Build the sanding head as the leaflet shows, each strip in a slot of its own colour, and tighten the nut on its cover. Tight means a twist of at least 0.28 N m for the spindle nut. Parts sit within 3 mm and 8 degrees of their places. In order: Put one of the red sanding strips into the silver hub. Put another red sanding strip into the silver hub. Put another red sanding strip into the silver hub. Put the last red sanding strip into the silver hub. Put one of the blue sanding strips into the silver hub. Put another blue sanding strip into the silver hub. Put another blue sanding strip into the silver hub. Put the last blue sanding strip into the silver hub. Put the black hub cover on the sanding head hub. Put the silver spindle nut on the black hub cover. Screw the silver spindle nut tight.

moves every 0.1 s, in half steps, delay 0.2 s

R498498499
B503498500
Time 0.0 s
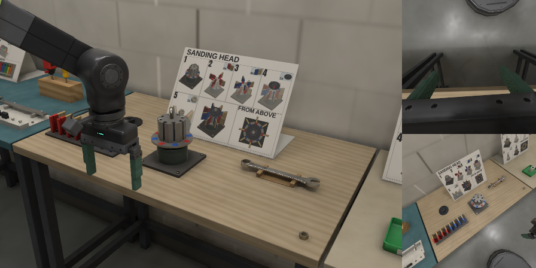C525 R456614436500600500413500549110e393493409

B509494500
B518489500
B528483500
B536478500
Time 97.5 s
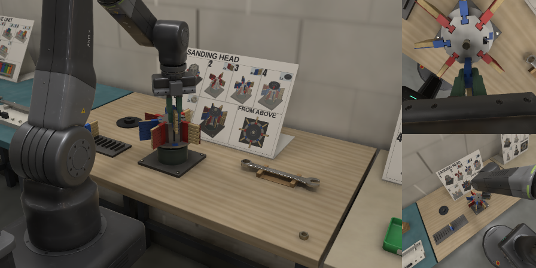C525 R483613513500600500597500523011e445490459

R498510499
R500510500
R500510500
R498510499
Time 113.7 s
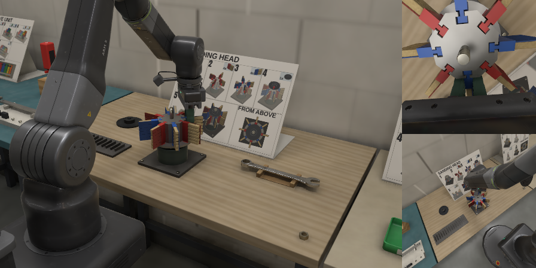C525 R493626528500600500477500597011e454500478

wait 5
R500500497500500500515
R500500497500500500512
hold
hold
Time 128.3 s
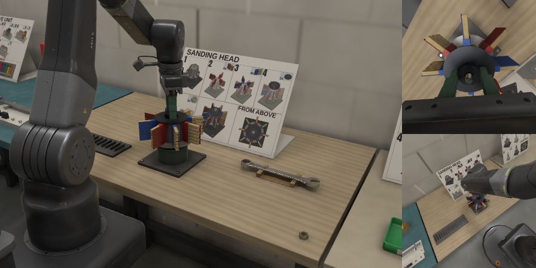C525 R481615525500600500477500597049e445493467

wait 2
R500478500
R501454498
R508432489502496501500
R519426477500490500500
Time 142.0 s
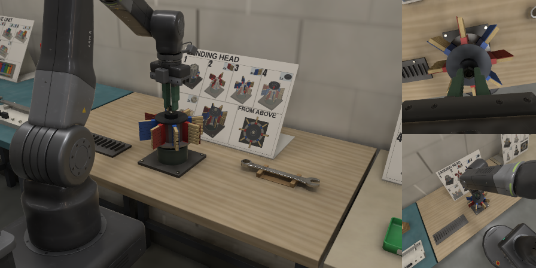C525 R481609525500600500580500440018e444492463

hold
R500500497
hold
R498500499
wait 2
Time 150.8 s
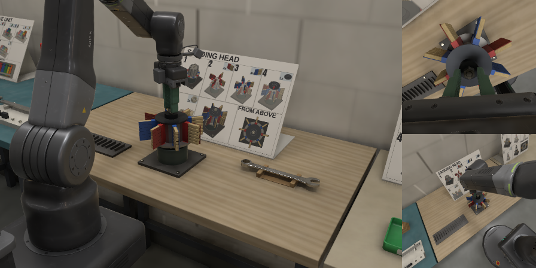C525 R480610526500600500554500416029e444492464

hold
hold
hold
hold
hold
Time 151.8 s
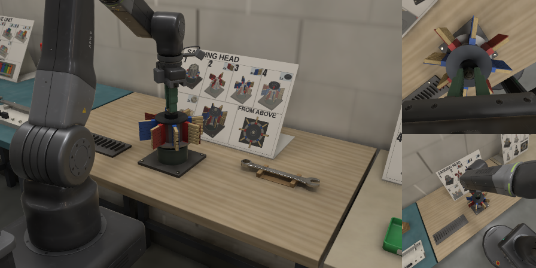C525 R481610526500600500534500406018e444492464

R498498499500600500500
R498498499500600500500
R498498499500600500500
R498498499500600500500
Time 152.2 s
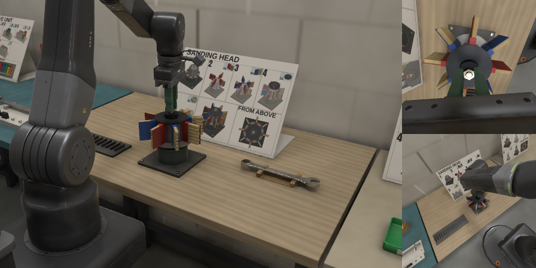C525 R481610526500600500460500409018e444492464

R498498499500600500500
R498498499500600500500
R498498499500600500500
R498498499500600500500
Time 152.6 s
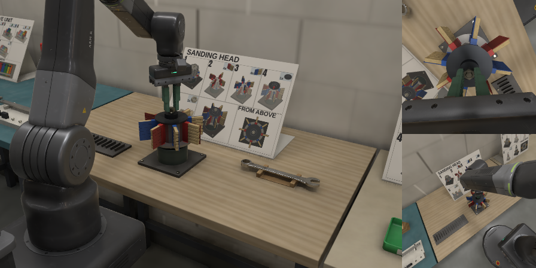C525 R481610525500600500407500462018e444492464

R498498499500600500500
R498498499500600500500
R498498499500600500500
R498498499500600500500
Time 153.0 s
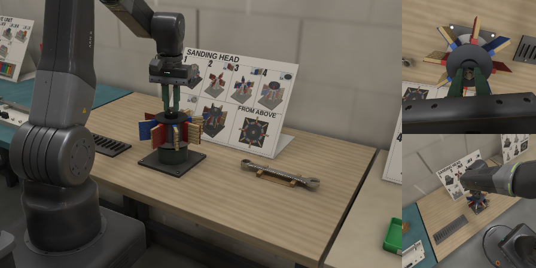C525 R481610525500600500411500546018e444492464

R498498499500600500500
R498498499500600500500
R498498499500600500500
R498498499500600500500
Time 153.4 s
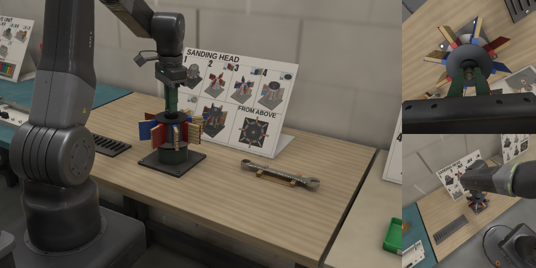C525 R481610525500600500459500591018e444492464

R498498499500600500500
R498498499500600500500
R498498499500600500500
R498498499500600500500
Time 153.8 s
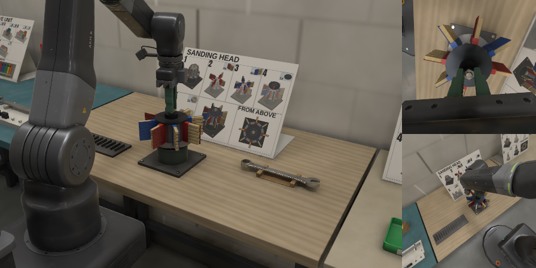C525 R481610525500600500534500594018e444492464

R498498499500600500500
R498498499500596500500
R498498499500584500500
R498498499500566500500
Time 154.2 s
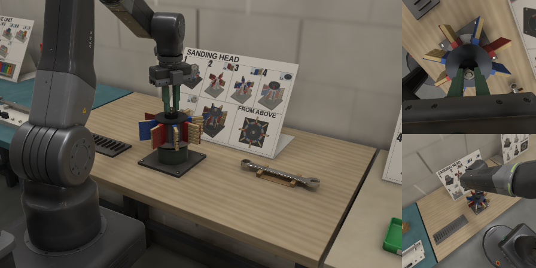C525 R481610526500600500590500544018e444492464

R498498499500538500500
hold
hold
R498498499500500500515
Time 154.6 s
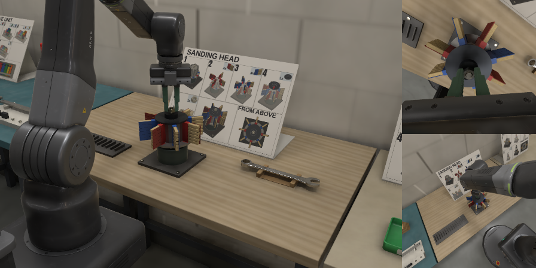C525 R481610526500600500600500505018e444492464

R498498499500500500511
hold
hold
hold
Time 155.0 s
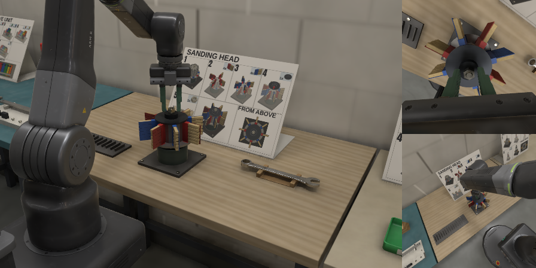C525 R480610526500600500600500505033e444492464

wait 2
R500498497
R500498497500492500500
R500498497500458500500
R500498497500420500500
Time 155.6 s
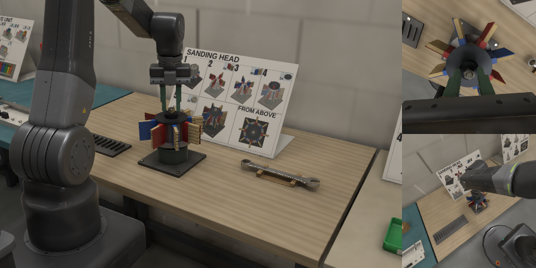C525 R480610526500600500600500505029e444492464

R500498497500402500500
R501498498500400500500
R500498500500400500500
R498500499500400500500
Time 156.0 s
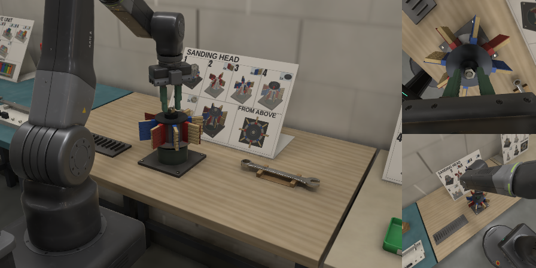C525 R480610525500600500584500554029e444492464

R500500497500400500500
R500498497500400500500
R500498497500400500500
R498500499500400500500
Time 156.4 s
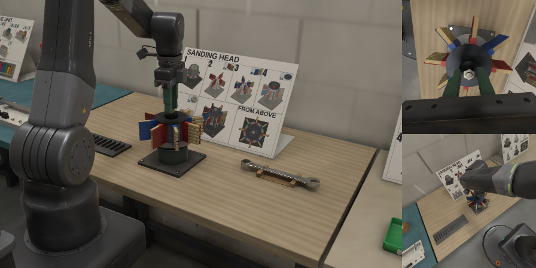C525 R481610525500600500514500599029e444492464

R500500500500400500500
R501498498500400500500
R500498497500400500500
R500498497500400500500
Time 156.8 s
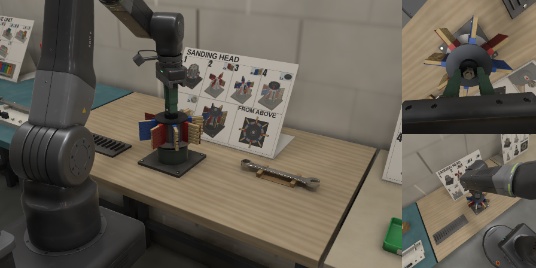C525 R481610526500600500449500586029e444492464

R500498497500400500500
R498498499500400500500
R498500499500400500500
R500500497500400500500
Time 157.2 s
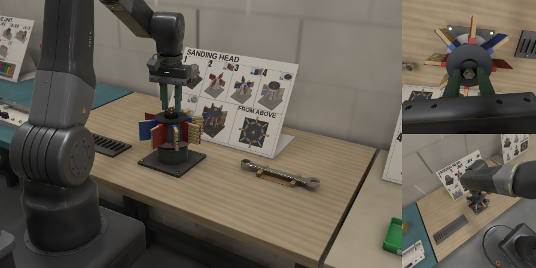C525 R481610525500600500404500527029e444492464

R500498497500400500500
R500498497500402500500
R500498500500402500500
R500498500501400498500
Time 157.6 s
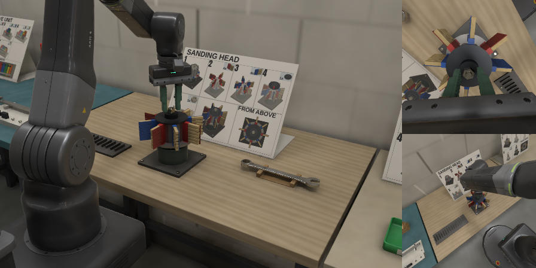C525 R481610525500600500412500452029e444492464

R498498499501400498500
R500498497500400500500
R500500497500400500500
R501500498500402500500
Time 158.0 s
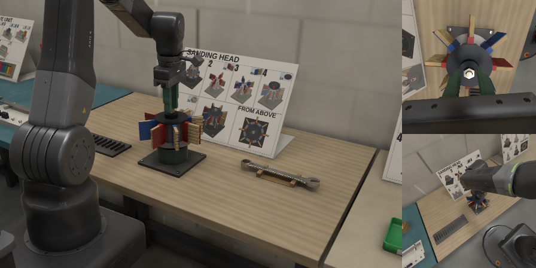C525 R481610526500600500469500405029e444492464

R498500499500416500500
R498500499500434500500
R500498497500462500500
hold
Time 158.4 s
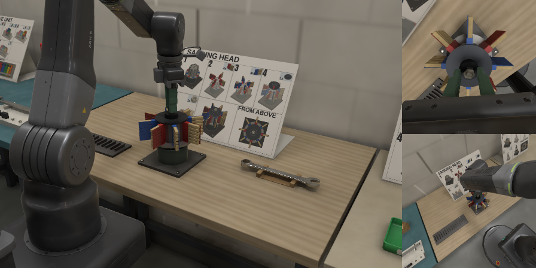C525 R481610526500600500540500408029e444492464

hold
hold
R500500500501500498471
hold
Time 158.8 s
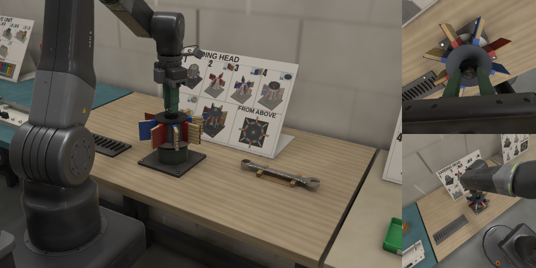C525 R481610526500600500554500416029e444492464

R500498497500500500500
R500498497
hold
hold
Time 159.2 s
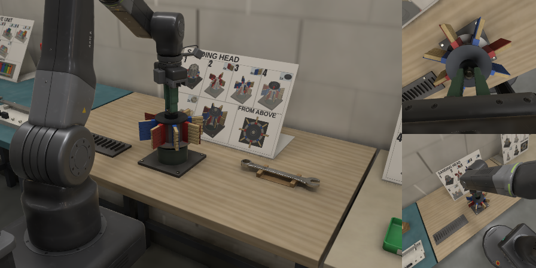C525 R481610526500600500555500416018e444492464

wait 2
R498498499500542500500
R498498499500586500500
R498498499502600501500
R498498499502600501500
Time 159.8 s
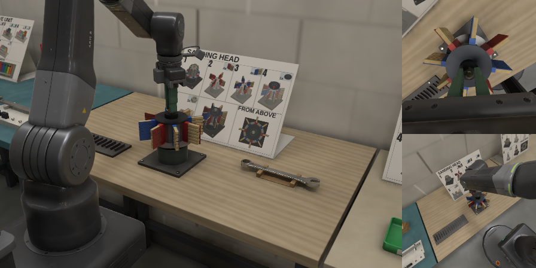C525 R481610526500600500534500406018e444492464

R498498499500600500500
R498498499500600500500
R498498499502600501500
R498498499502600501500
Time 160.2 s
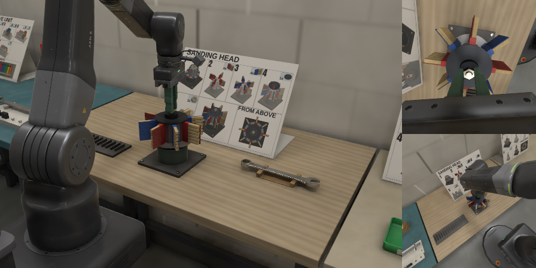C525 R481610526500600500460500409018e444492464

R498498499500600500500
R498498499500600500500
R498498499500600500500
R498498499500600500500
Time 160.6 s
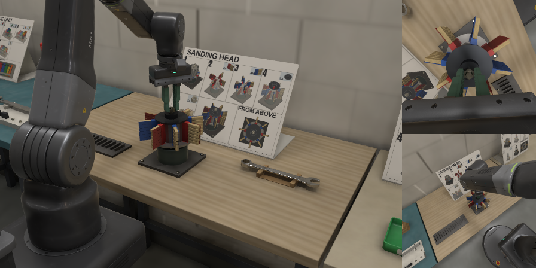C525 R481610525500600500407500462018e444492464

R498498499500600500500
R498498499500600500500
R498498499500600500500
R498498499501600498500
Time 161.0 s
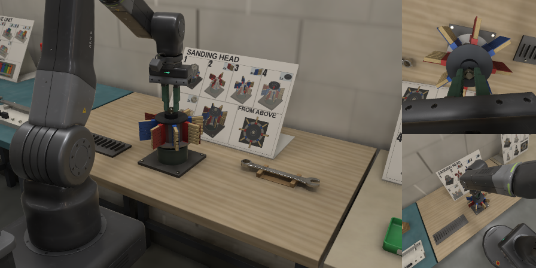C525 R481610525500600500407500537018e444492464

R498498499501600498500
R498498499502600501500
R498498499502600501500
R498498499500600500500
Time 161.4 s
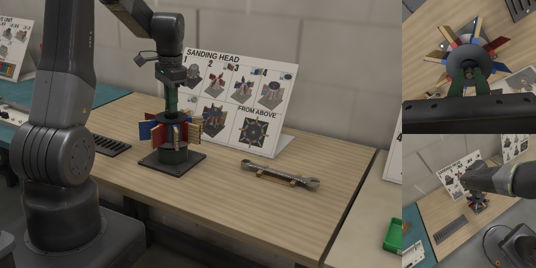C525 R481610525500600500459500591018e444492464

R498498499500600500500
R498498499500600500500
R498498499500600500500
R498498499500600500500
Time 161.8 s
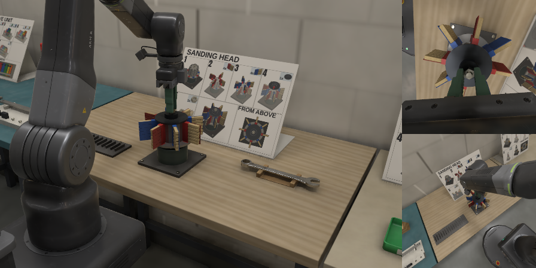C525 R481610525500600500534500594018e444492464

R498498499500600500500
R498498499501596498500
R498498499501584498500
R498498499500566500500
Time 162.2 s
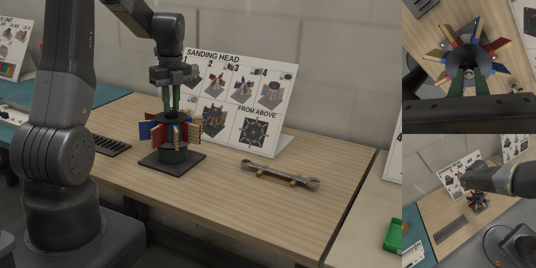C525 R481610525500600500590500544018e444492465

R498498499502538501500
hold
hold
R498498499500500500515
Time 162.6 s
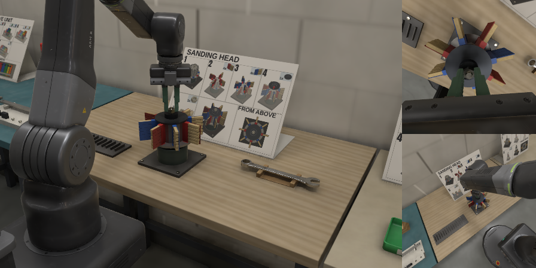C525 R481610525500600500600500505018e444492464

R498498499500500500511
hold
hold
hold
hold
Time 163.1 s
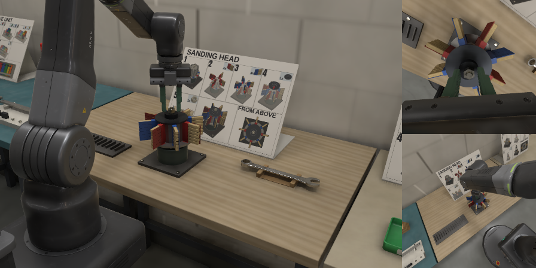C525 R481610526500600500600500505030e444492464

R500500497500492500500
R500500497500458500500
R501498498500420500500
R501498498500404500500
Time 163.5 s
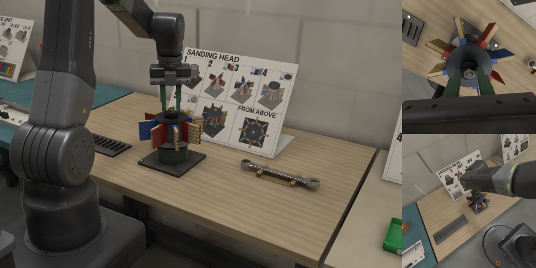C525 R480610526500600500599500512029e444492464

R498500499500400500500
R498500499500400500500
R500498497500400500500
R500498497500400500500
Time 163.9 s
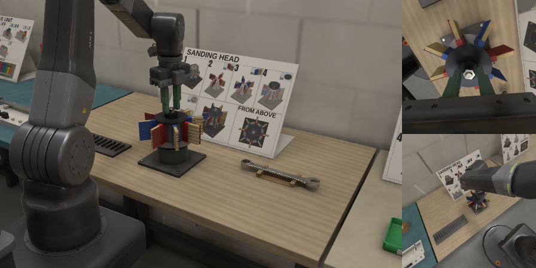C525 R480610526500600500566500575029e444492465

R500498497500400500500
R500500497500400500500
R501500498500400500500
R501498498500400500500
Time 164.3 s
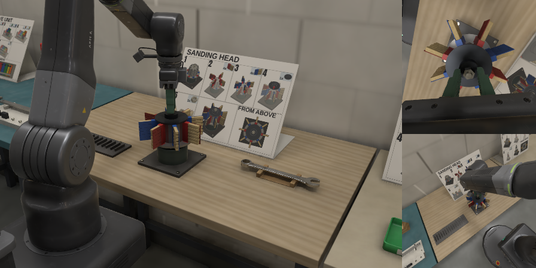C525 R481610525500600500495500600029e444492464

R498498499500400500500
R498498499500400500500
R498500499500400500500
R500500497500400500500
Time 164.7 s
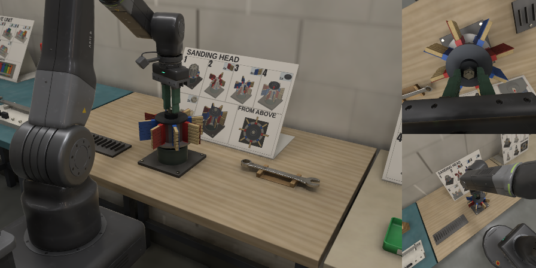C525 R481610526500600500427500568029e444492464

R500498497500400500500
R500498497500400500500
R500498497500400500500
R498500499500400500500
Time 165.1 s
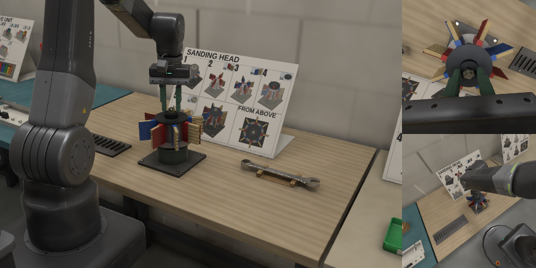C525 R481610526500600500400500498029e444492464

R500500500500400500500
R501500498500400500500
R500498497501400498500
R500498497501400498500
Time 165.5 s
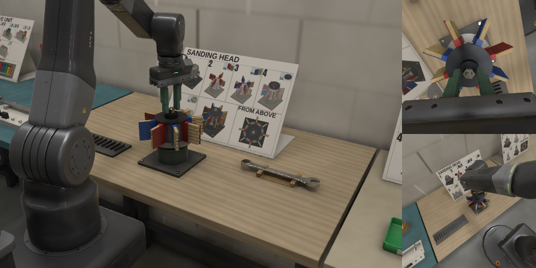C525 R481610526500600500429500429029e444492465

R498498499500400500500
R498498499500400500500
R500500497500404500500
R500500497500416500500
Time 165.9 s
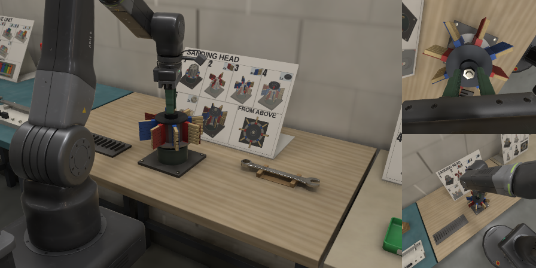C525 R481610526500600500498500400029e444492464

R501498498500434500500
R501498498500462500500
hold
hold
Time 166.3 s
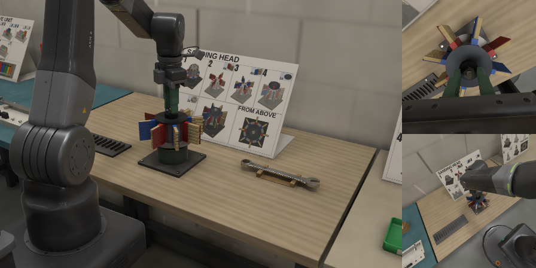C525 R481610526500600500554500416029e444492465

R498498499500502500471
hold
hold
hold
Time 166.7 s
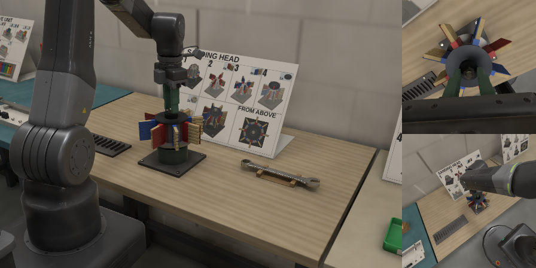C525 R481610526500600500554500416029e444492465

hold
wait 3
R498500499501542498500
R498500499501584498500
R498500499500598500500
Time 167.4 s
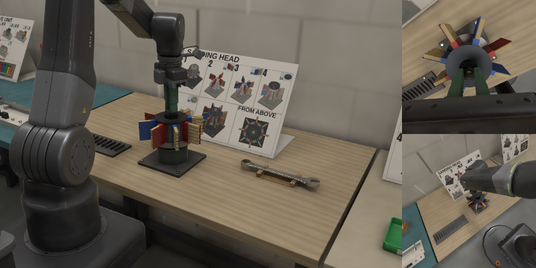C525 R481610526500600500554500416018e444492465

R498500499502600501500
R498500499502600501500
R498500499500600500500
R500500497500600500500
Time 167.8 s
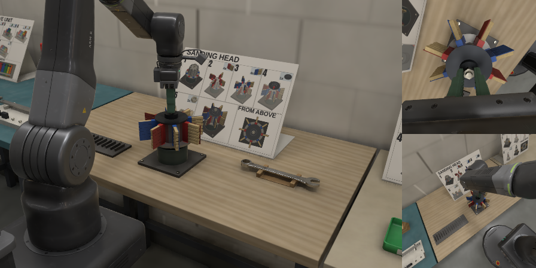C525 R481610526500600500478500402018e444492464

R500500497500600500500
R498500499500600500500
R498500499500600500500
R498500499500600500500
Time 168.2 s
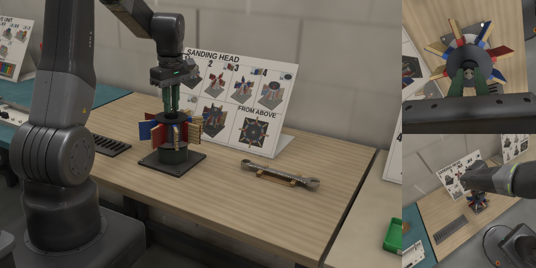C525 R481610526500600500422500437018e444492464

R498500499500600500500
R498500499500600500500
R498500499500600500500
R498500499500600500500
